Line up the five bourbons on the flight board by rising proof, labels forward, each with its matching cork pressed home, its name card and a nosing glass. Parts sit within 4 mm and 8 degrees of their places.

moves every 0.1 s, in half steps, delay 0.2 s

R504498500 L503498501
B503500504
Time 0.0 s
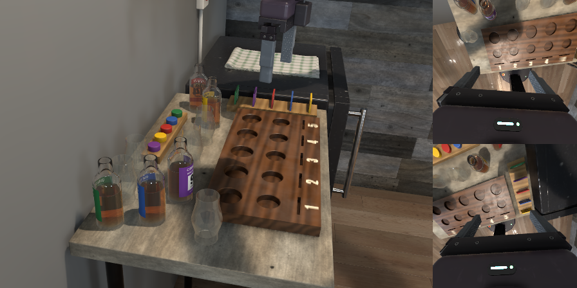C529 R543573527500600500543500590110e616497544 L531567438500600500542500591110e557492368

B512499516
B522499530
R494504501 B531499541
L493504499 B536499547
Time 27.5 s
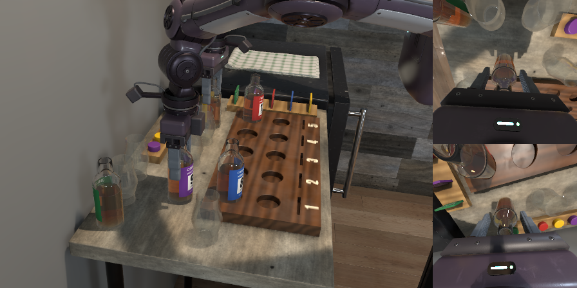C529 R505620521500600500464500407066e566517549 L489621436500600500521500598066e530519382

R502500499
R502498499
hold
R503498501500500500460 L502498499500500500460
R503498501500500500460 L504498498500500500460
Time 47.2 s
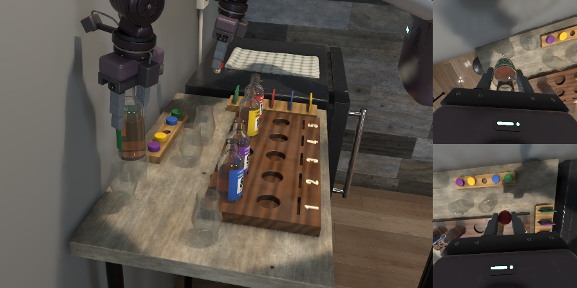C529 R511591514480598504521500598029e580507559 L468589428489599508559500581050e534508377

R574486520e550492529 L527498532500536500500
R563492516e543486519 L526498534500536500500
R550500511e532492516 L526498534500538500500
R537510507 L525498532502536499500
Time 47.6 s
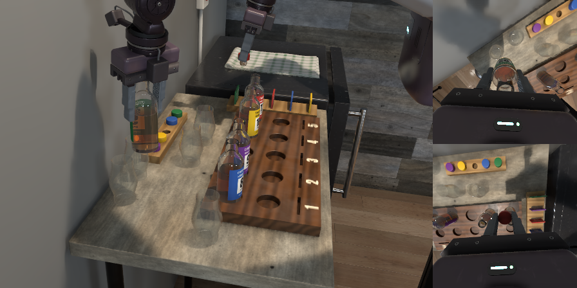C529 R527588519480598504521500598029e592504567 L473589436491599511579500561050e534506379

R525520506 L525498532502536499500
R514520502 L527498533501536502500
R506514499 L527498533501536502500
R504508498 L527498533500536500500
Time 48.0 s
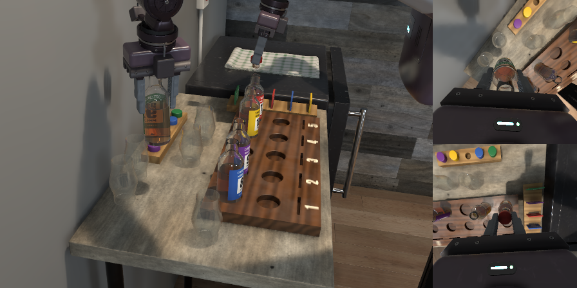C529 R532592521480598504521500598029e595506569 L478589443495599513593500537050e534505381

L528498531500536500500e500490531
L528496531500538500500
L528496531500538500500
L527496532500536500500
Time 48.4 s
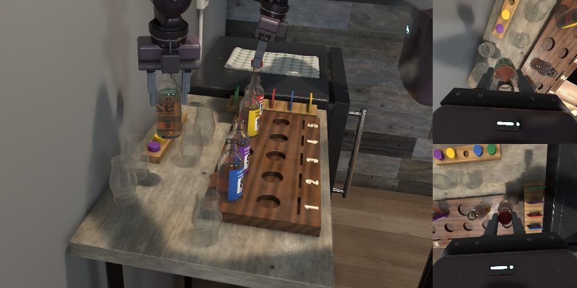C529 R532593520480598504521500598029e595506569 L484589451499599514600500509050e534503386

L526498530500536500500
L526498530503536501500
L527498529503536501500
L531498527500536500500
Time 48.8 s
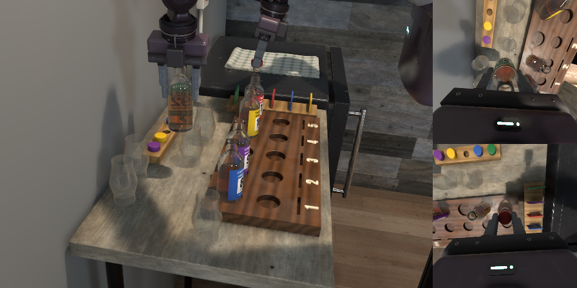C529 R532593521480598504521500598029e595506569 L489589458503599514598500480050e534502391

L533500526500536500500
L530502525500536500500
L529502524500536500500e505490533
L530502521500536500500
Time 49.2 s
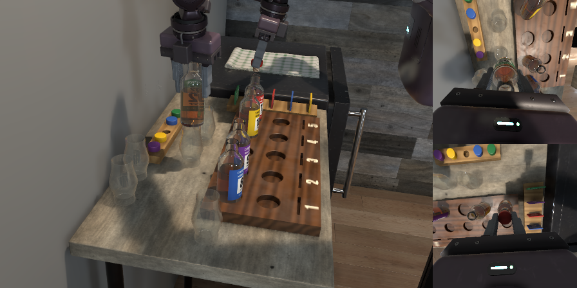C529 R532593521480598504521500598029e595506569 L495590465507599513589500454050e535500396

L529502519501536502500
L532502516500536500500
L536504514500538500500
L536504514500536500500
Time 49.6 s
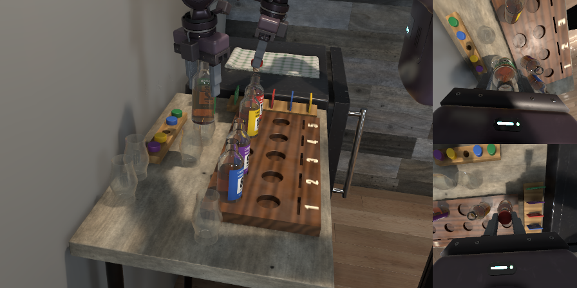C529 R532593521480598504521500598029e595506569 L502591470510599510572500431050e536498401

L536506514500536500500
L537506511502536499500
L537506507502536499500
L538506504500536500500
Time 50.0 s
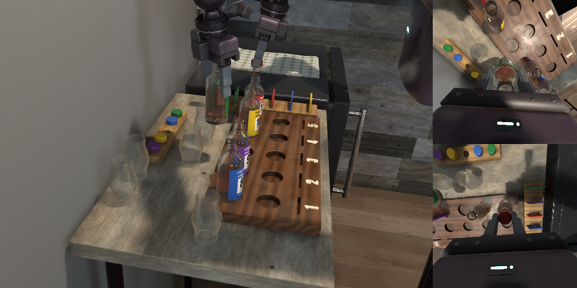C529 R532593521480598504521500598029e595506569 L509593473513599507550500413050e537497405

L539508503500536500500
L539510503500536500500e510490520
L537510502500538500500
L531514500500538500500
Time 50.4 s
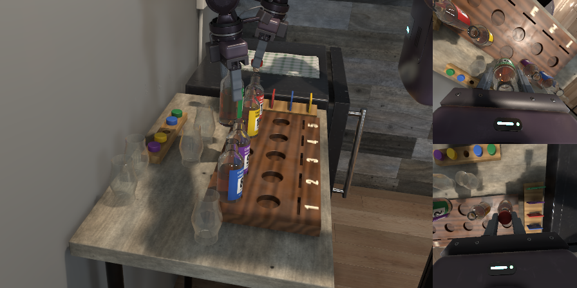C529 R532593521480598504521500598029e595506569 L517596475514599503523500403050e539495408

L526518498500536500500
L521522498502536499500
L514526497503534501500
L507528496501532502500
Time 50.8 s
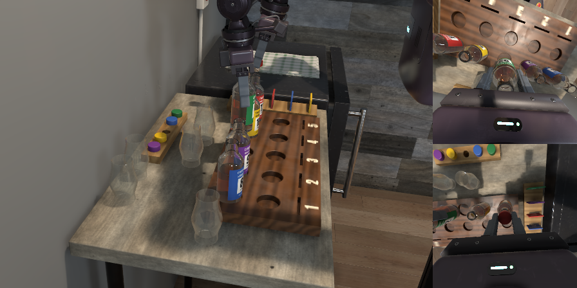C529 R532593521480598504521500598029e595506569 L523600475515599499494500400050e540494412

L505528497500530500500
L504526498500524500500
L501522497500518500500
L501520497500514500500
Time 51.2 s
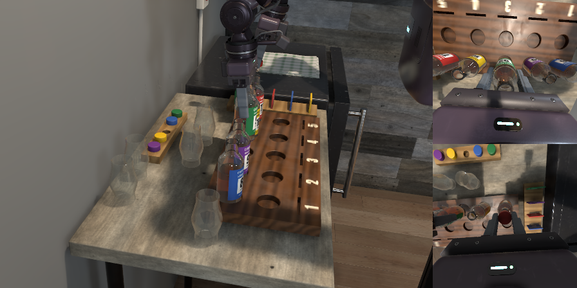C529 R532593521480598504521500598029e595506569 L524608475514599496471500404050e540496416

L501522497500508500500
L504516498e492520506
L504508498501500502500e489520501
L501502497
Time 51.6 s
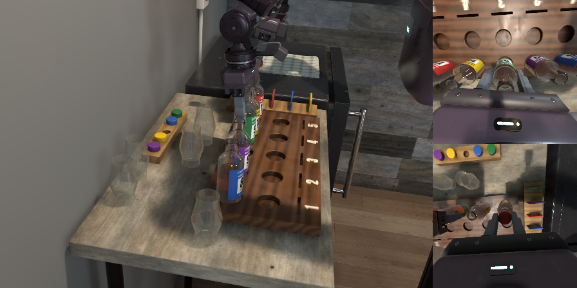C529 R532593521480598504521500598029e595506569 L524612475514599495466500406050e539499419

hold
L503498496
hold
hold
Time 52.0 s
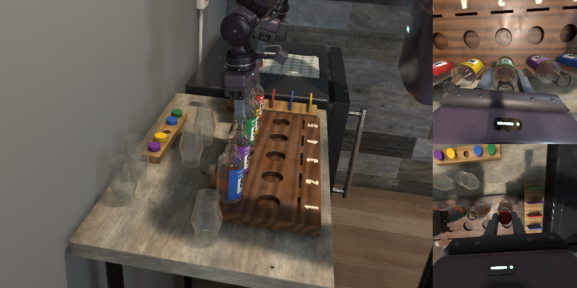C529 R532593521480598504521500598029e595506569 L524613475513599495466500406050e538500418

hold
R500496496
R501496493 L500498496
hold
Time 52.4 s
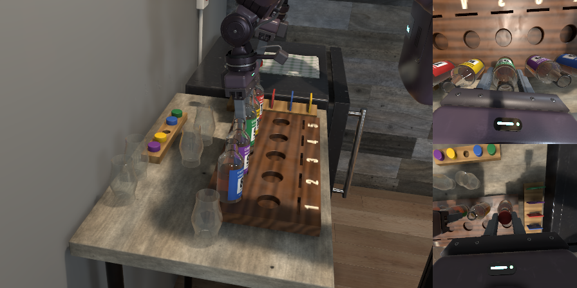C529 R532593520480598504521500598029e595506569 L524613475513599495466500406050e538501418

hold
hold
L500498496500504500500
L500502496500506500500
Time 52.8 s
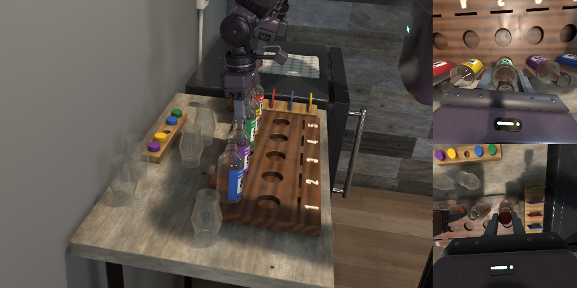C529 R532593520480598504521500598029e595506569 L524613475513599495466500406050e538501418

R501498497 L500506496500504500500
L502510495e494518505
L503512496500502500500e490524503
L501512497e490522503
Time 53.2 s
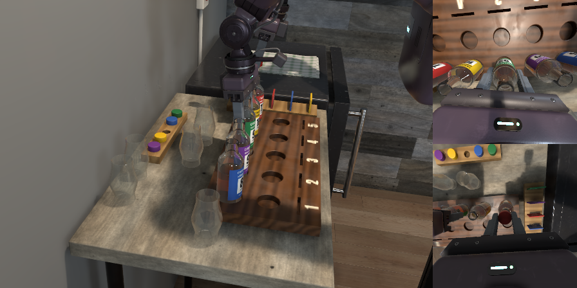C529 R532593520480598504521500598029e595506569 L523615475513599495463500407050e538502418

L501508497
L503504496
hold
hold
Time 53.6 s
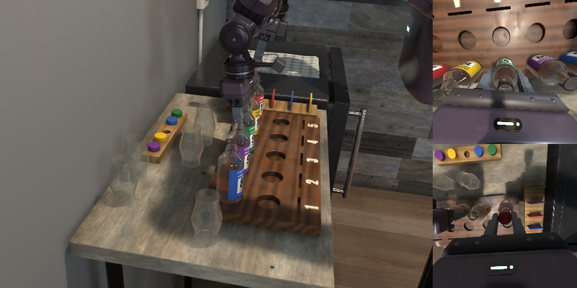C529 R532593520480598504521500598029e594506569 L523617475513599495462500407050e536505418

hold
L501500497500500500514
hold
hold
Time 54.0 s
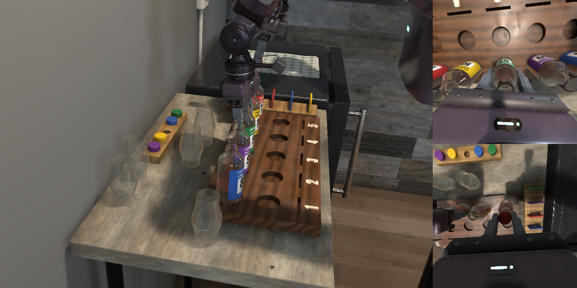C529 R532593520480598504521500598029e594506569 L523617475513599495462500407050e536505418

hold
L503500496
L503500496
hold
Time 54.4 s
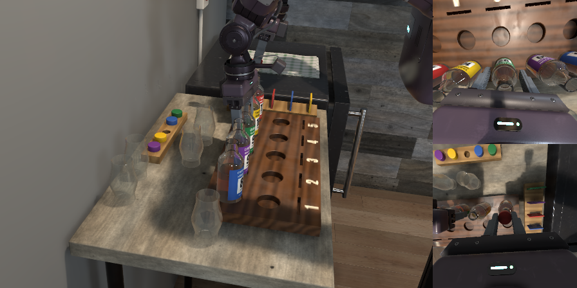C529 R532593520480598504521500598029e594506569 L523618474513599495462500407064e536505418

hold
L501494497
L501488497
L502478499
L502468499
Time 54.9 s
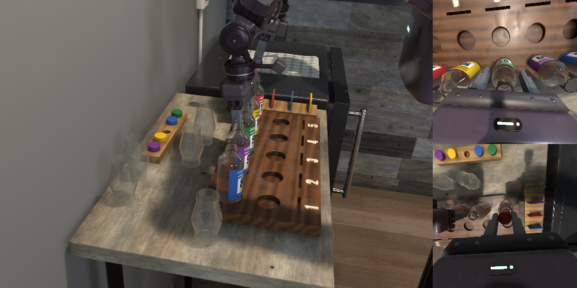C529 R532593520480598504521500598029e594506569 L523617474513599495462500407064e536504418

L501458497
L503452496
L503456496
L502466495
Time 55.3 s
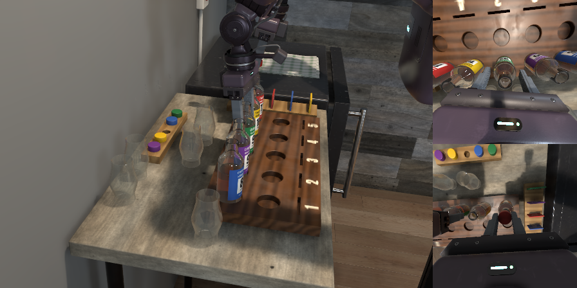C529 R532593520480598504521500598029e594506569 L523609475513599495462500407064e538499416

L500476496
L501484497
hold
hold
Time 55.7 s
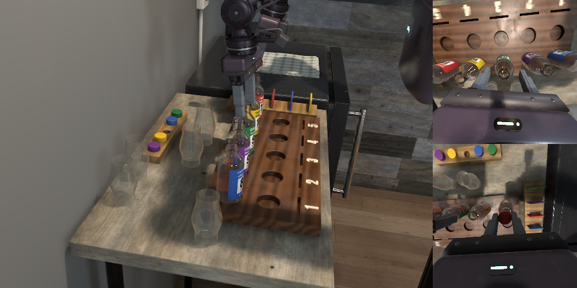C529 R532593520480598504521500598029e594506569 L523603474513599495462500407064e539496414

hold
L501498497
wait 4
R504500498
R504502498
R502506499503500501500
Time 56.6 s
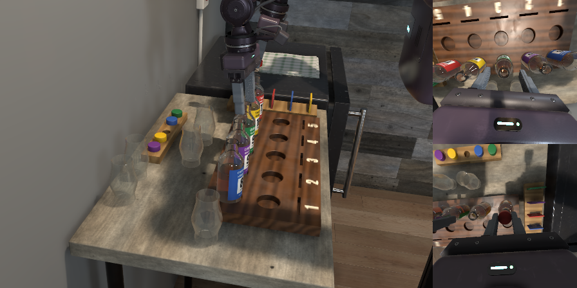C529 R532593520480598504521500598029e595506569 L523602474513599495462500407064e539496414

R502508499
R504508498
R504508498
R503510496
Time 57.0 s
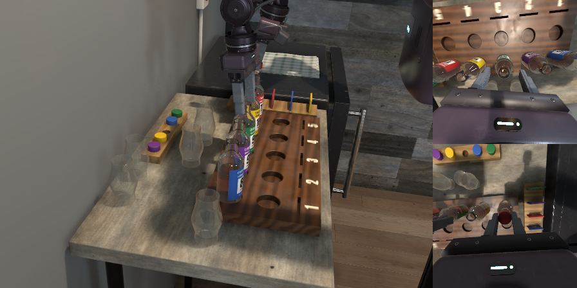C529 R532595520480598505521499598029e594507569 L523602474513599495462500407064e539496414

R503510496
R501508497
R501508497
R503508496
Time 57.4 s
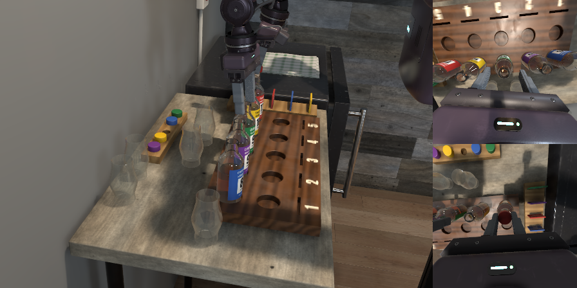C529 R532597520480598505521499598029e593508569 L523602474513599495462500407064e539496414

R504506498
R504506498
R501506497
R501506497
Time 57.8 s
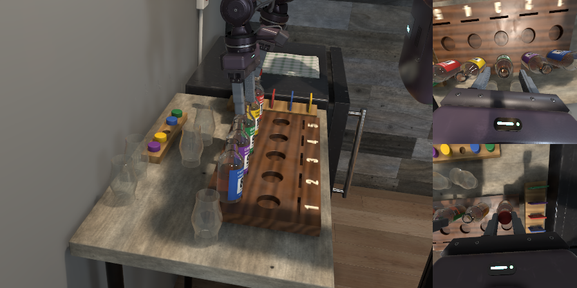C529 R532599520480598505521499598029e593508569 L523602474513599495462500407064e539496414

hold
R504504498
hold
hold
